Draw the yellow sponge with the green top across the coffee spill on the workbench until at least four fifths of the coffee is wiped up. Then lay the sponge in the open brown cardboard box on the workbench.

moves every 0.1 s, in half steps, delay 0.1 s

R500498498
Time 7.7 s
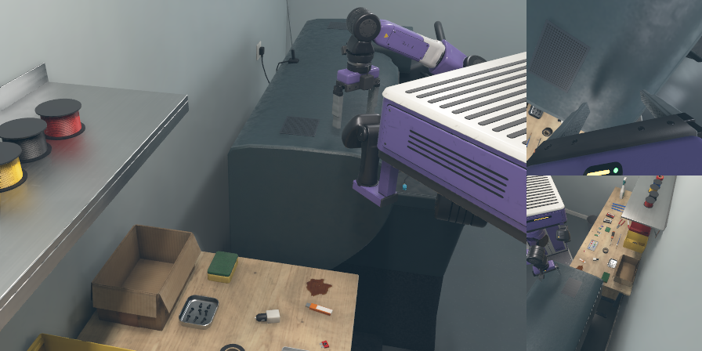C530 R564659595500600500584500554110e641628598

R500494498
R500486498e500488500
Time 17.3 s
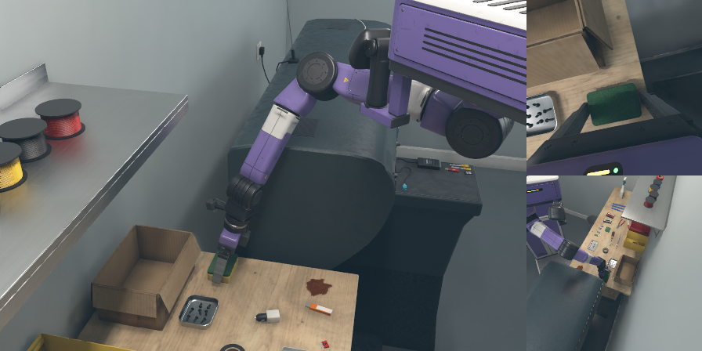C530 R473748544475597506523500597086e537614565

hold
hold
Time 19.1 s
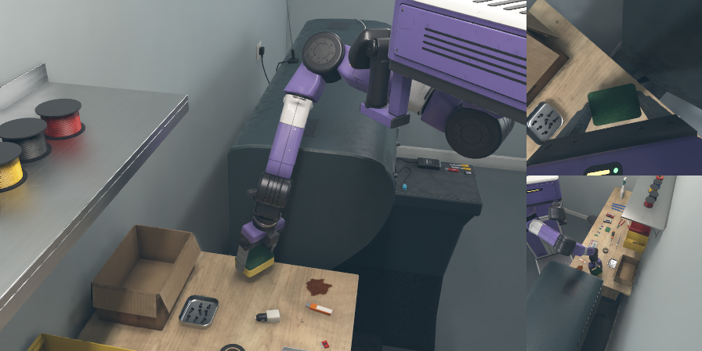C530 R498737538483596521579500562072e539603565

R545500490500536498500
R547500487500536500500
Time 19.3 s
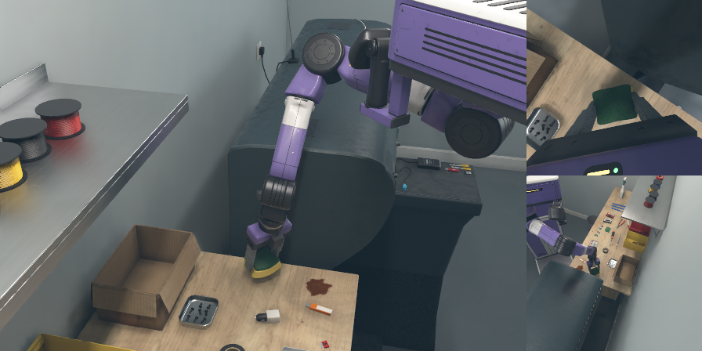C530 R503738537487597523587500550071e539604566

R547502487500536500500
R545502488500538500500
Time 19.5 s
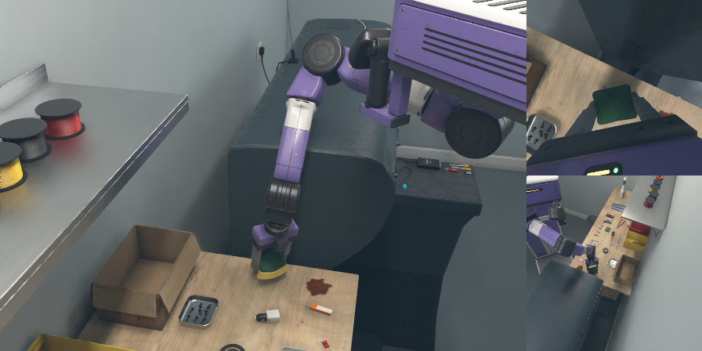C530 R508738536490597524593500538071e539605566

R545500488500538500500
R545500488500536500500
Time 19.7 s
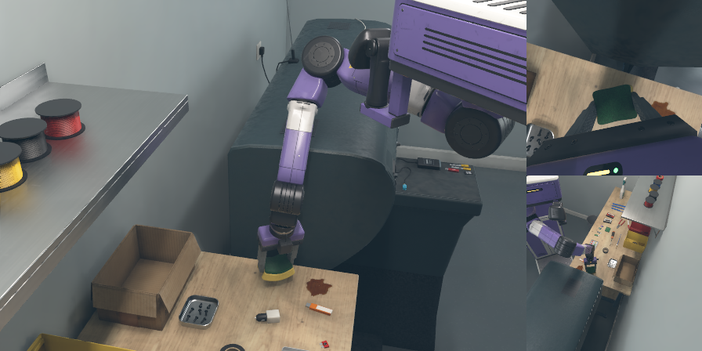C530 R512738535494597525597500524071e539606566

R541500490500532500500
R535500491500526500500
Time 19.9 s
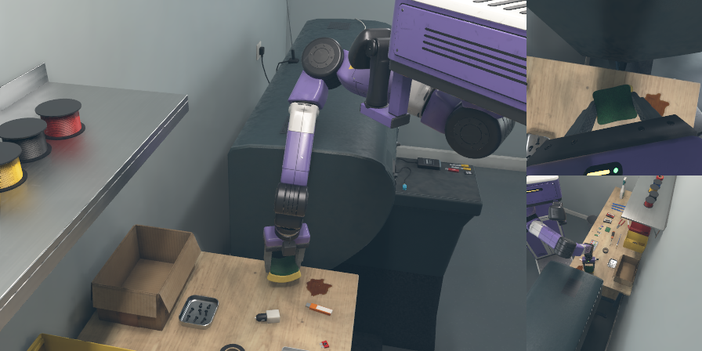C530 R517739534497597526599500511071e539607567

R523498495500518500500
hold
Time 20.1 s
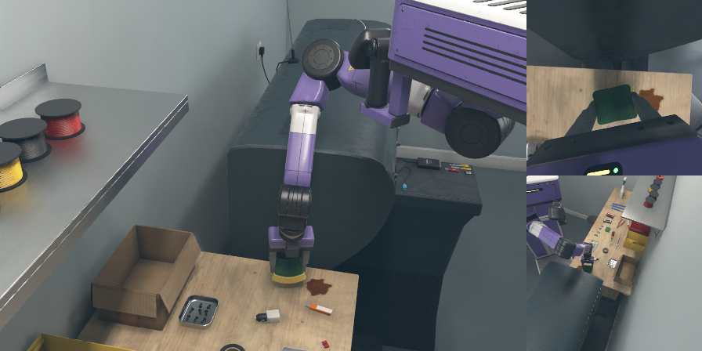C530 R519739533499597526600500504071e539608567

R504498499
hold
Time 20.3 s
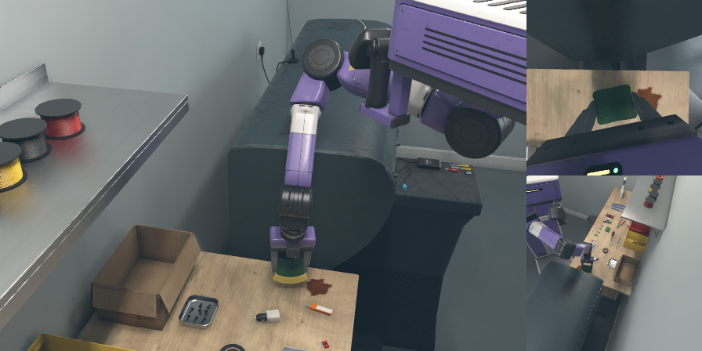C530 R520739533499597526600500503071e539608567

hold
R506504499
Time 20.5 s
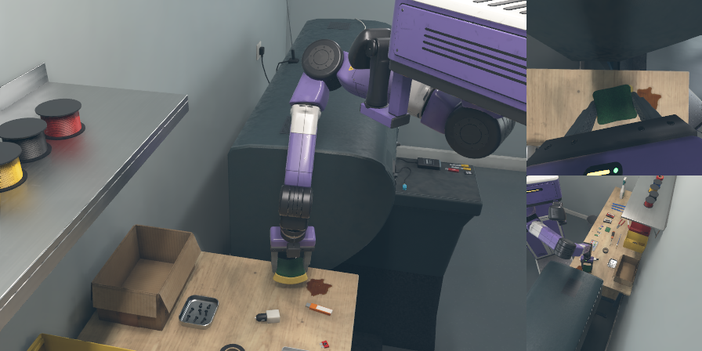C530 R520739533499597526600500503071e539608567

R518522498
R528536498
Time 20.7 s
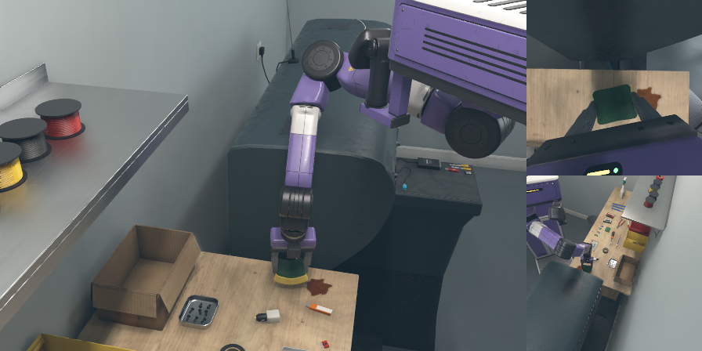C530 R521741533499597526600500503071e539610568

R534542497
R542534494
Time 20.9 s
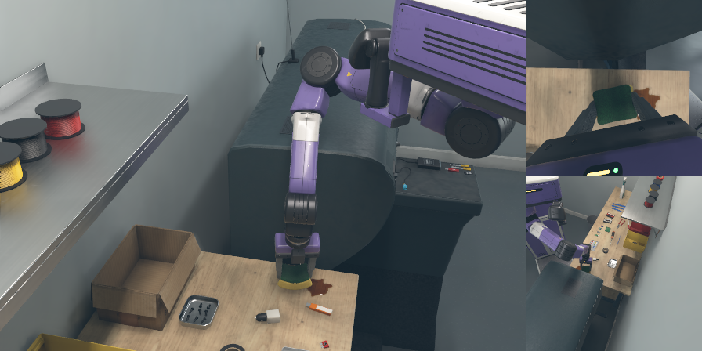C530 R525746533499597526600500503071e539615568

R555518490500500498500
R567506487500500498500
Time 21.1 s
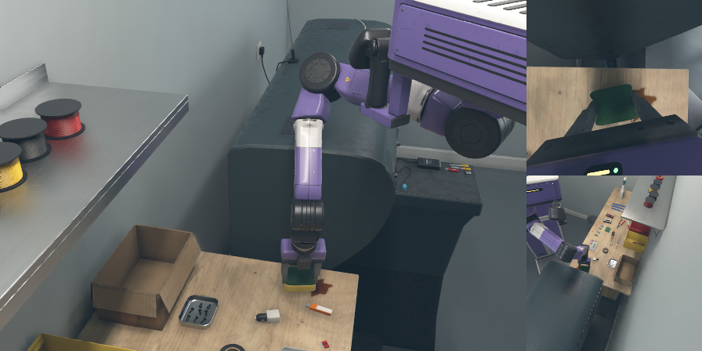C530 R530748532499597526600500503072e539617568

R570502484500500498497
R570502482
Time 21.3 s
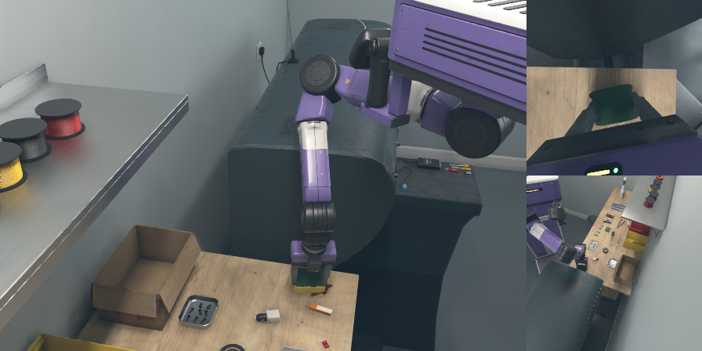C530 R537748530499596526600500503072e539619569

R567500485
R543500490
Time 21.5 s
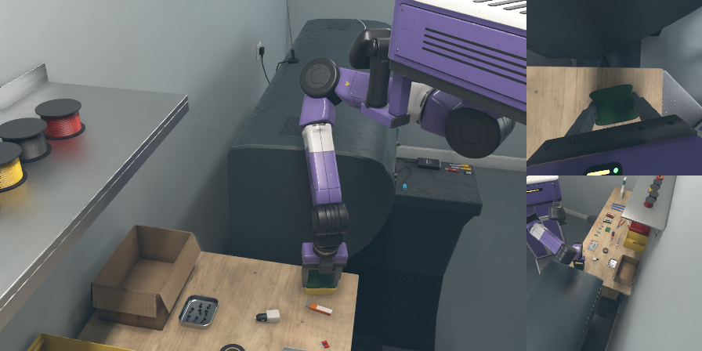C530 R543748529499597526600500503071e540621570

R502502500
R471500508
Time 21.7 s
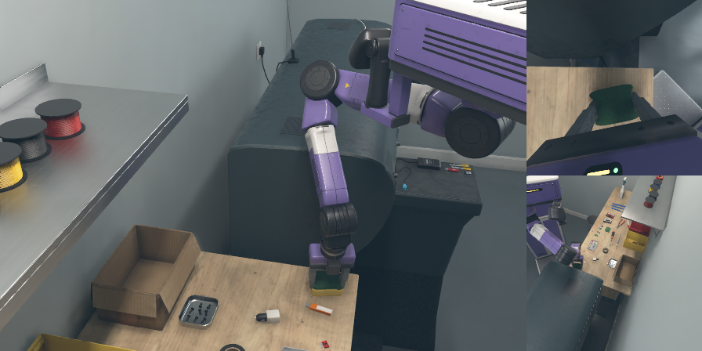C530 R544749528499597526600500503071e539621570

R449500513
R440494517
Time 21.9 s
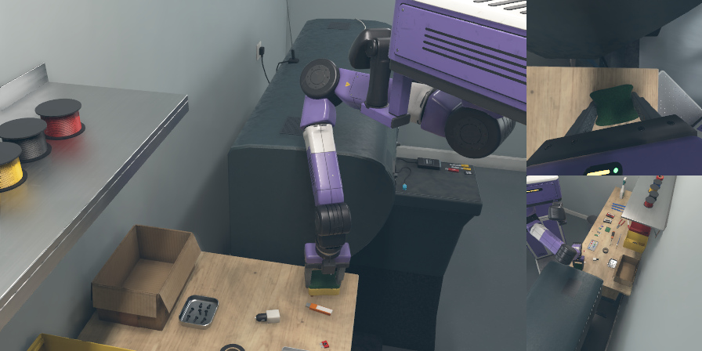C530 R539749530500597526600499503071e539620569

R438484517
R437468515500496502500
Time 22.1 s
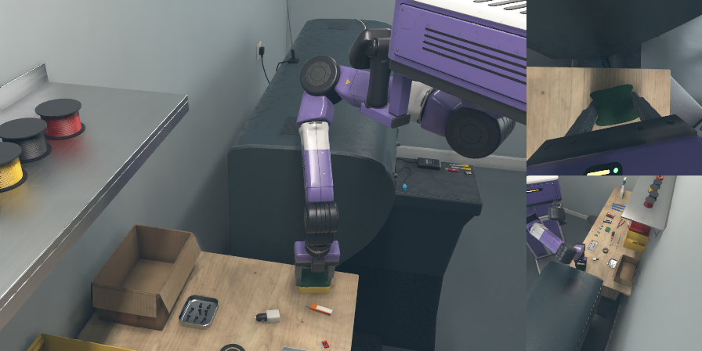C530 R532747531500597526600499503071e539617569

R435448515500490502500
R430436516500482500500
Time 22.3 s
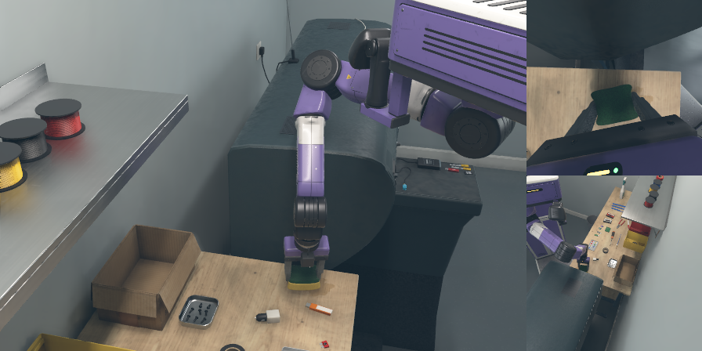C530 R525742533499597526600500507070e540612569

R426434518500474500500
R424434519500470500500
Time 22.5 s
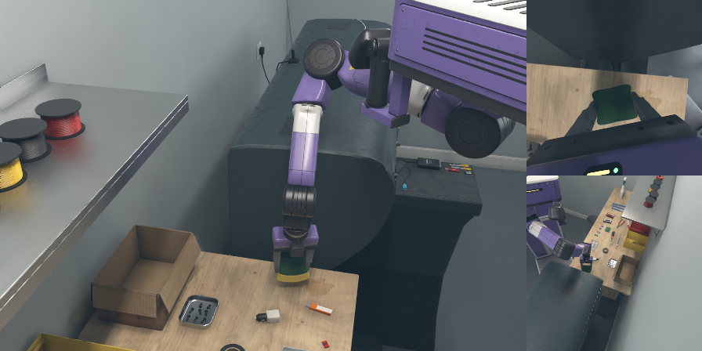C530 R517735535496597526599499516070e541605568

R426436518500468500500
R433442515500470500500
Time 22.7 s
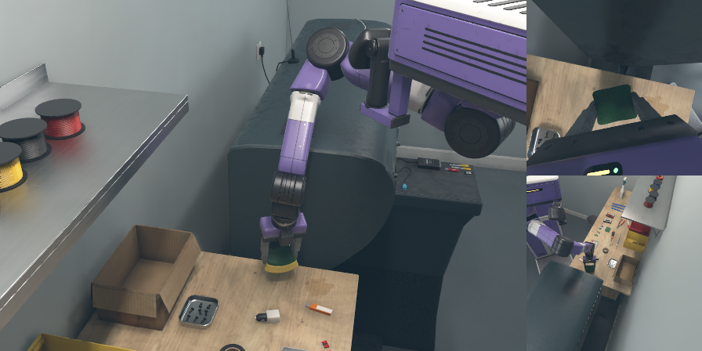C530 R508729537494597525596499528070e542599568

R443450512500476502500
R461464510500484502500
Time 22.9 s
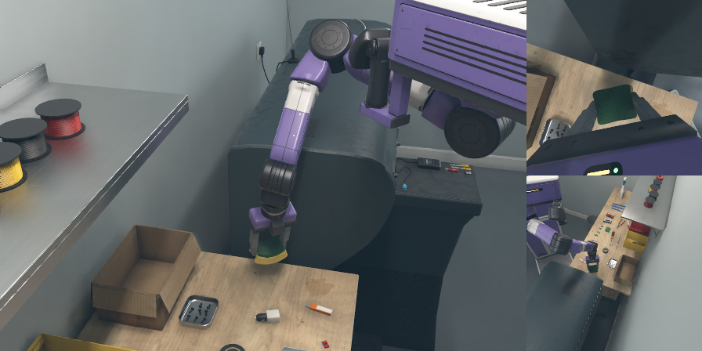C530 R502723538491597524593499537070e543595568

R484482504
R498494502500498500500
